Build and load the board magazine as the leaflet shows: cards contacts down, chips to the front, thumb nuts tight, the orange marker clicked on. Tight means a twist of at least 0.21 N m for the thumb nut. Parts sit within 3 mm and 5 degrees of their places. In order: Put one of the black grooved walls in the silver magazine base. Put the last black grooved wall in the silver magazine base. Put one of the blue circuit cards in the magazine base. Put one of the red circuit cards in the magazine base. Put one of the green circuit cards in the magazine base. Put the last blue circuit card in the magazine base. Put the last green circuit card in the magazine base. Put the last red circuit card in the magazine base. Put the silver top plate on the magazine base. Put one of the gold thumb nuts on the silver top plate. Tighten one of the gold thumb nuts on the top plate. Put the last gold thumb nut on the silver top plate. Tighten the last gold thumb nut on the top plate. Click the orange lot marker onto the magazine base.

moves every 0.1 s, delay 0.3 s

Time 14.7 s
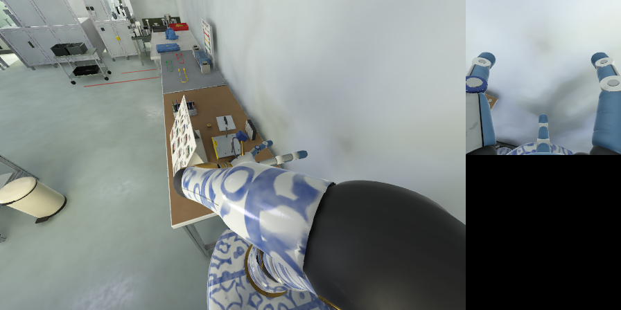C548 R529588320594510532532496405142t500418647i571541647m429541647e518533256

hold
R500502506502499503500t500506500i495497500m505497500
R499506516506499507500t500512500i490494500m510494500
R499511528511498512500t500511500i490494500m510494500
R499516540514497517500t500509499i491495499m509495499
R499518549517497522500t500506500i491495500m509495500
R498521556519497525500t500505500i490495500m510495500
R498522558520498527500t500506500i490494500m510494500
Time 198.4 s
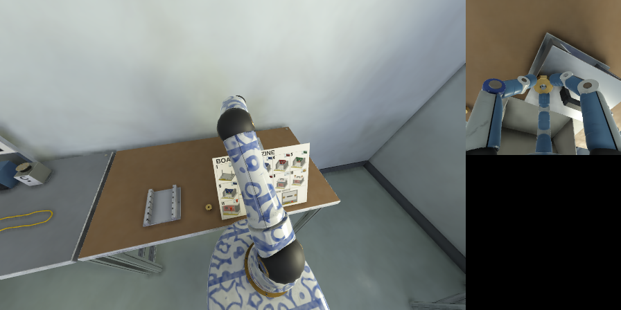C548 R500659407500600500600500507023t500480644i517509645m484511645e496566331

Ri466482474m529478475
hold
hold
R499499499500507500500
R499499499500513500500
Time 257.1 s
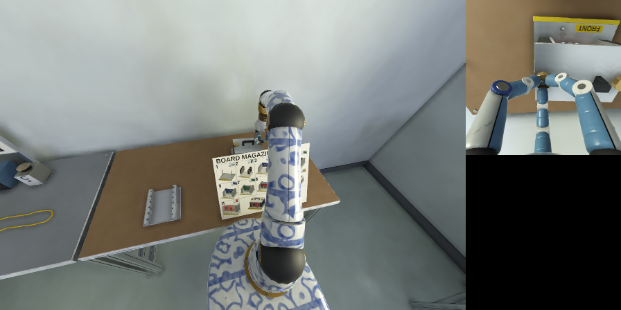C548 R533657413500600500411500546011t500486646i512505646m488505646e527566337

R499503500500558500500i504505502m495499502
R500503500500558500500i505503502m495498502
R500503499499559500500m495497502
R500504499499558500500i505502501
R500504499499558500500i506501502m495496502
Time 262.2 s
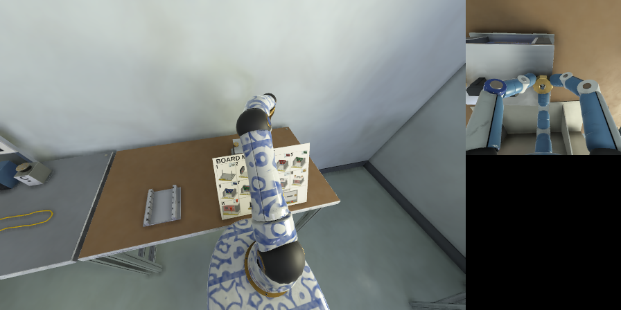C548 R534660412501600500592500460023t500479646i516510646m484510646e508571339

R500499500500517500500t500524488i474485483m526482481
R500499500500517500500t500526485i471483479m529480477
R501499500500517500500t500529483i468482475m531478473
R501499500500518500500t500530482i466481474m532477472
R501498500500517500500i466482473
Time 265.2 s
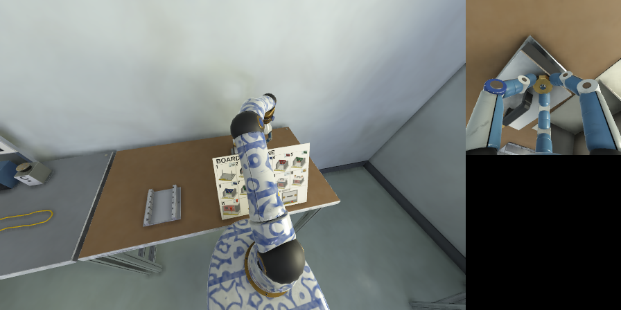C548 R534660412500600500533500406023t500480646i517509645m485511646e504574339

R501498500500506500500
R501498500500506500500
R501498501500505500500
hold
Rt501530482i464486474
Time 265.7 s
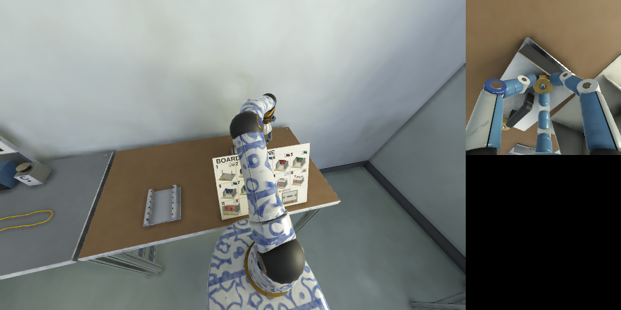C548 R534660412500600500523500403023t500479646i517509645m485510646e504574339

hold
Rt500523487i473487482m526477478
Rt500508497i489496496m509491495
Rt500499500i501500500m499500500
R501499500t500499500m499500500
Rt500498500i501501500m499500500
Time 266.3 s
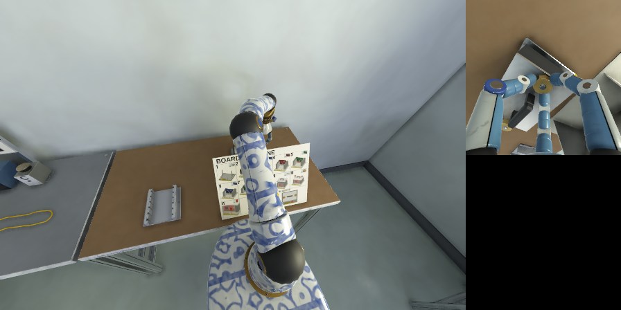C548 R534660412500600500521500402023t500479646i517509645m485511646e504574339

Rt500498499i502501499m499499499
Rt500497500i503502500m498500499
Rm498500499
Rt500499500m498500499
Rm499500500
Ri501501500m497501500
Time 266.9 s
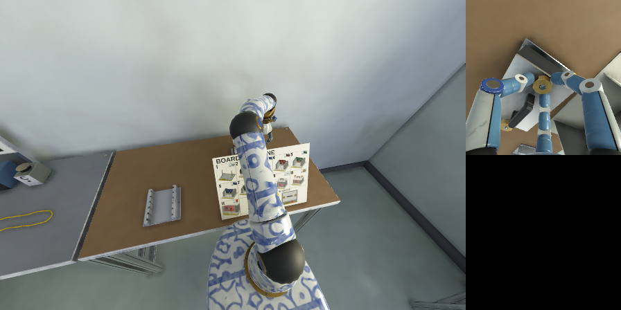C548 R534659412500600501520500402030t500476646i520510645m482513646e504574339

Rt500499501i501502501m497501501
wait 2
Ri501501500
R500499500500497500500
R500499500500485500500
R501500500500472500500
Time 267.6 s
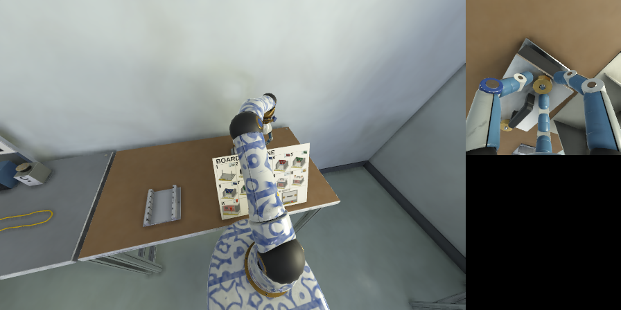C548 R534659412500600500520500402037t500474647i523513647m478514646e504574339

R501500500500465500500e504498500
R501499500501464499500
R499500500501464499500
R500500500500466500500
R500500500500479500500
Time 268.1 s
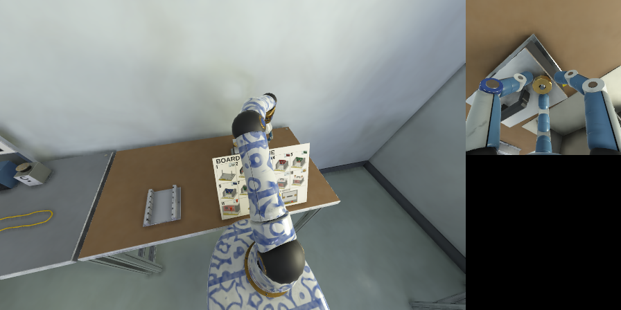C548 R534659412500600500552500415037t500474647i523514647m478514646e505573339

R500499500500492500500
hold
hold
hold
hold
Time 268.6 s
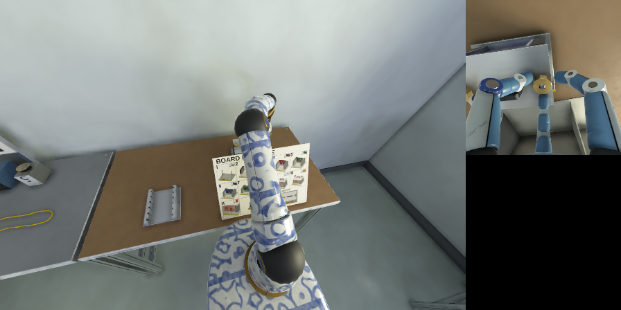C548 R534660412501600500585500447037t500474647i523514647m477514646e507572339

hold
R500501500
hold
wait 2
Rt500506500i496498500m504497500
hold
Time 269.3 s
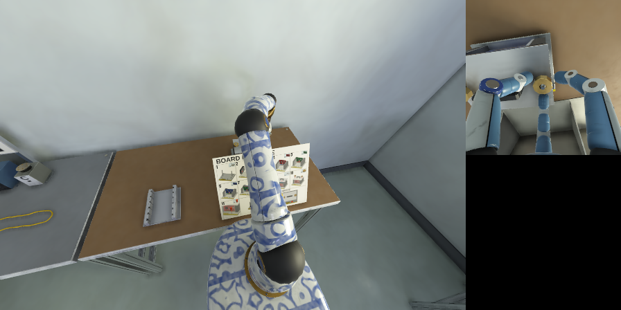C548 R534660412501600500585500447037t500474647i523514647m477514646e507572339

Rt500506500i496498500
Rt500501499i496497500m504497500
Rt500500499i496497500
Rt500513494i487492493m513492493
Rt500525488i474485483m526485483
Rt500533481i466481472m535480472
hold
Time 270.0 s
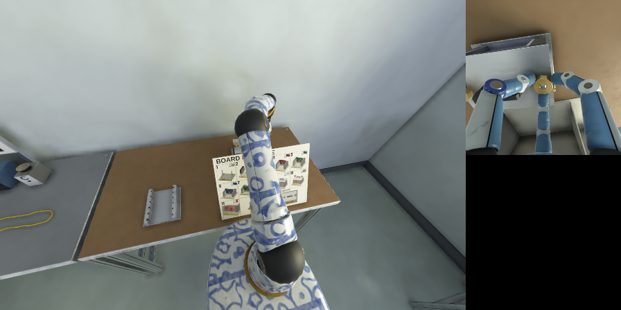C548 R534660412501600500585500447027t500477647i518510647m482510647e507572339

Rt500530482i468480474m533480473
Rt500529483i469480476m532480475
Rt500528483i470481476m531481475
hold
R501499499500502500500t500528484i471481477m531481476
R501498499500505500500
R500498499500508500500t500529483i469480476m532480475
R500499499500509500500
R501499500500509500500
R501499500500508500500i468483476m529479476
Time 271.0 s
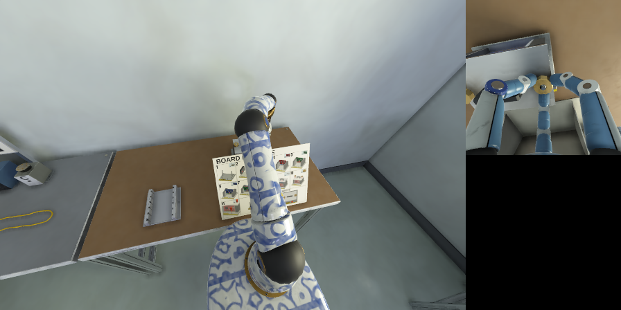C548 R534660412500600500582500443023t500480646i517510646m484511646e507572339

R501499500500508500500
R501499500500509500500t500528484m527477477
R501499500500510500500
R501499500500509500500i466486476m525476477
R501499500500507500500
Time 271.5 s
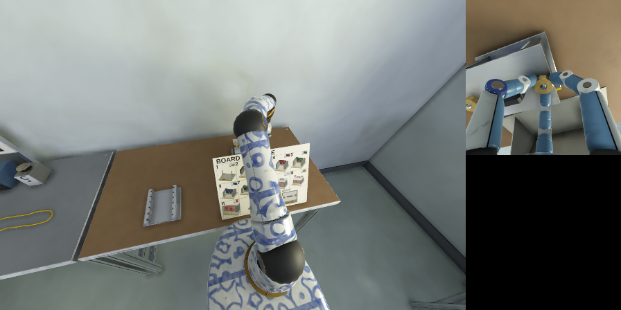C548 R534660412500600500572500431023t500480646i519508646m486512645e506572339

Ri466488477m524474477
hold
Ri466489477m525473476
Rm525472476
R501498500500502500500
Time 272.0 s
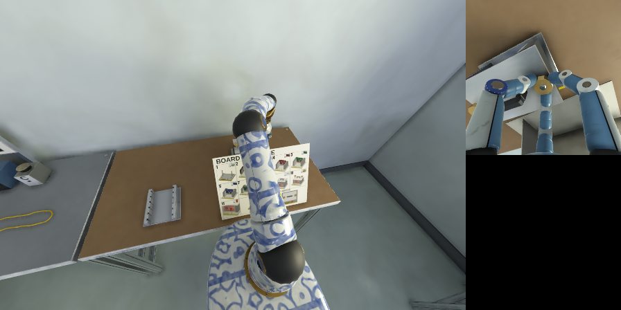C548 R534660412500600501565500424023t500480646i518506645m486513645e506573339

R501498500500504500500i465490477m524471476
R500499500500505500500
R500499499500505500500i465491477m524470475
R500498499500505500500
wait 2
R501499499500503499500i464493477m525471475
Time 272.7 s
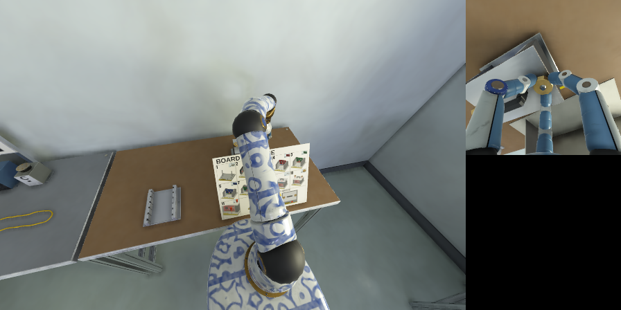C548 R534660412500600501560501420023t500480646i518506645m486513645e506573339

R501499500500505499500
R500499499499505500500
R500499499500505500500
R500499499500504500500t501529483i463494477m526470474
hold
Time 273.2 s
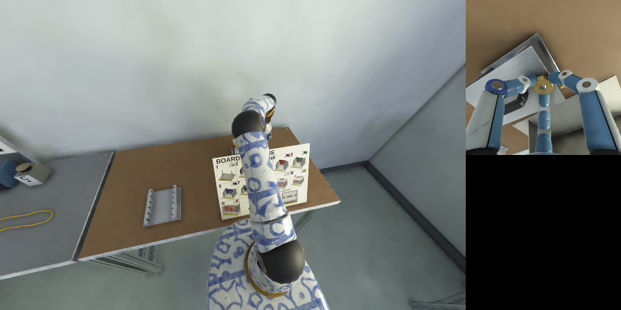C548 R534660412501600501557500418023t500480646i518506645m484511646e505573339

hold
R501499499500494500500t501528484i463495477m526470474
R501499499500487500500t501522488i470493482m524478480
R500499499500490500500t500508497i490498496m508492496
R500499499t500499500i501498500m501502500
